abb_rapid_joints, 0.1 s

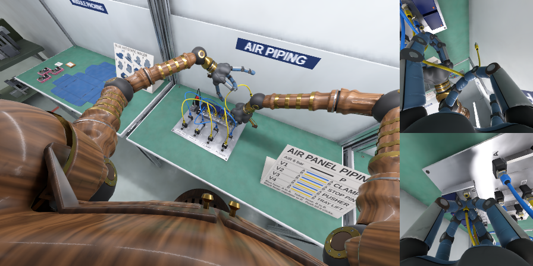R joints 33 89 -122 101 71 -39 -21, 700 -64 103, 22 28 -93, -18 95 24, 10, tips 0 -14 178, 15 0 178, 1 15 178, -15 0 177. L joints 37 69 -84 84 108 -55 -130, 786 -30 305, 7 -80 -59, 97 20 -16, 0, tips 0 8 163, 116 0 177, -1 -10 164, -115 0 177. Torso joints 444. Base. Camera 104 17 872, 49 13 -86, 25 -97 0
T_ROB_R: MoveAbsJ [33.4,88.7,-122.1,100.7,70.9,-39.3,-21.4], vmax, fine, tool0;
T_ROB_R: g_MoveTo 9.5;
T_ROB_R: Set_thumb [0.0,-14.4,177.7];
T_ROB_R: Set_index [14.6,-0.5,177.6];
T_ROB_R: Set_middle [0.6,14.7,177.5];
T_ROB_R: Set_ring [-15.3,-0.5,177.4];
T_ROB_L: MoveAbsJ [37.1,69.1,-83.7,83.9,107.6,-54.6,-130.4], vmax, fine, tool0;
T_ROB_L: g_MoveTo 0.0;
T_ROB_L: Set_thumb [0.0,7.5,163.2];
T_ROB_L: Set_index [115.9,0.1,176.8];
T_ROB_L: Set_middle [-1.4,-9.5,163.6];
T_ROB_L: Set_ring [-115.1,0.1,177.3];
Set_torso [444.0];
Set_base [0.0,0.0,0.0];

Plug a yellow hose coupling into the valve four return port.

T_ROB_R: g_MoveTo 0.0;
T_ROB_R: Set_thumb [0.0,-2.6,170.7];
T_ROB_R: Set_index [-3.4,-3.3,166.6];
T_ROB_R: Set_middle [-4.3,-2.3,167.5];
T_ROB_R: Set_ring [0.8,5.3,167.5];
T_ROB_L: MoveAbsJ [37.1,69.0,-83.7,83.9,107.6,-54.6,-130.4], vmax, fine, tool0;
T_ROB_L: g_MoveTo 0.4;
T_ROB_L: Set_thumb [0.0,-10.1,146.6];
T_ROB_L: Set_index [115.6,0.1,176.9];
T_ROB_L: Set_middle [0.0,17.6,137.6];
T_ROB_L: Set_ring [-115.4,0.1,177.5];
Set_base [0.1,-0.1,0.0];
